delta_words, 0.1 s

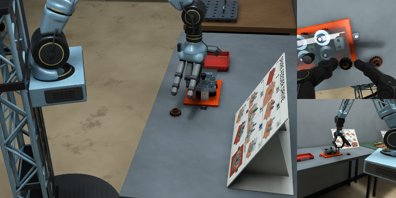R 136 856 1596, 0 100 0, -43 0 -90, 34, tips 0 -30 176, 30 121 160, 0 27 178, -30 124 157. Camera 949, -2 50 86, 100 5 0

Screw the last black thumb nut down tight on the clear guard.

R up 1 away 1 tipaway 0 close 16t500509500i500503497m500493500r500501500
